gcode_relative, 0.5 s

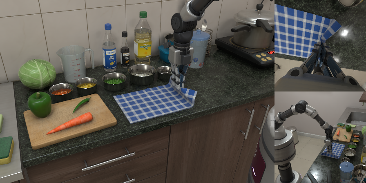R 471 -335 70, 0 0 -100, -72 -69 0, 4. Camera 290 625 610, 30 -80 -52, -93 -36 0

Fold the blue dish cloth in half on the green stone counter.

G91 G1 X64.4 Y60.9 Z12.0 A0.0 B0.0 C0.0 S0.0
